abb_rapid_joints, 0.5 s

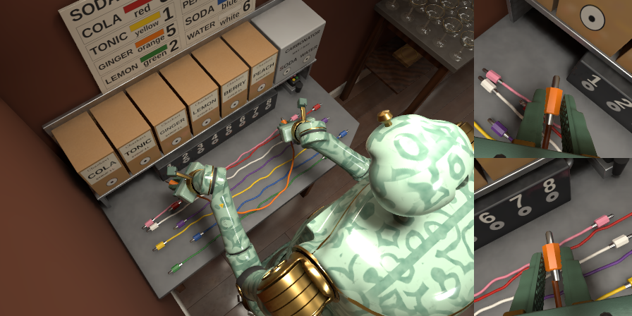R joints 6 5 -29 119 14 -111 77, 435 -156 160, 62 -19 -76, -29 -96 1, 18. L joints 10 2 -11 115 14 -110 70, 476 256 174, 56 31 -76, 48 -88 0, 17. Torso joints 479. Base. Camera 54 369 1212, 33 -27 -90, -61 -79 2
T_ROB_R: MoveAbsJ [6.3,4.9,-28.9,118.9,14.0,-111.0,76.7], vmax, fine, tool0;
T_ROB_R: g_MoveTo 17.6;
T_ROB_L: MoveAbsJ [10.2,2.4,-11.4,114.6,14.1,-109.6,70.0], vmax, fine, tool0;
T_ROB_L: g_MoveTo 17.2;
Set_torso [478.6];
Set_base [0.0,0.0,0.0];

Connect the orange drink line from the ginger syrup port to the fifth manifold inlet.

T_ROB_R: MoveAbsJ [13.0,2.0,-42.1,104.4,11.3,-99.3,74.3], vmax, fine, tool0;
T_ROB_R: g_MoveTo 0.0;
T_ROB_L: MoveAbsJ [13.5,4.4,-15.1,116.5,25.6,-109.0,58.4], vmax, fine, tool0;
T_ROB_L: g_MoveTo 0.2;
Set_base [0.2,0.0,0.0];
